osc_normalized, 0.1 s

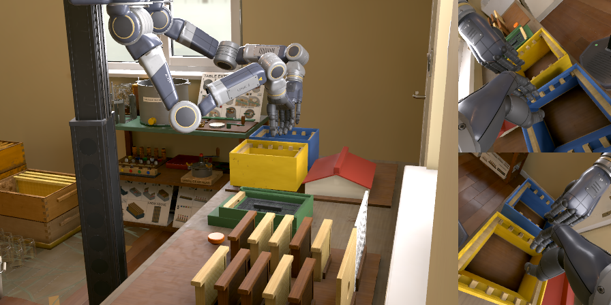R 498 -75 177, -4 -13 -99, 30 94 -14, 30, tips 15 24 124, 21 69 125, 4 69 125, -13 70 122, -27 71 109. L 544 70 176, 4 13 -99, 30 94 14, 29, tips 15 -25 124, 21 -69 125, 4 -69 125, -12 -70 122, -27 -71 109. Base. Camera 434 -1756 605, -5 96 -28, 100 4 -2

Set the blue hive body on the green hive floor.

[-0.001, 0.003, 0.001, 0.000, 0.000, 0.000, 0.37, 0.000, 0.000, 0.000, 0.000, 0.000, 0.000, 0.000, 0.000, 0.000, 0.000, 0.000, 0.000, 0.000, 0.000, 0.000, -0.001, 0.003, 0.000, 0.000, 0.000, 0.000, 0.41, 0.000, 0.000, 0.000, 0.000, 0.000, 0.000, 0.000, 0.000, 0.000, 0.000, 0.000, 0.000, 0.000, 0.000, 0.000, 0.021, 0.136, 0.004]
